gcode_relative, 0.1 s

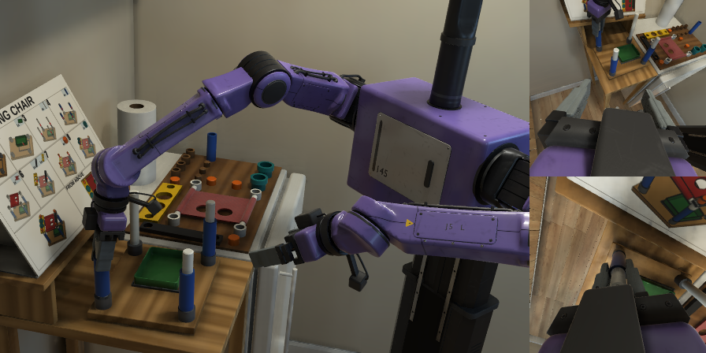R 673 -276 985, 17 -3 -98, -16 -99 0, 30. L 474 46 1139, 20 -79 -57, -97 -24 0, 94. Base. Camera 1059 784 1735, -53 -72 -44, -82 56 7

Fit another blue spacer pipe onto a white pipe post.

T1 G91 G1 X0.0 Y0.0 Z0.0 A0.0 B0.0 C0.0 S1.4
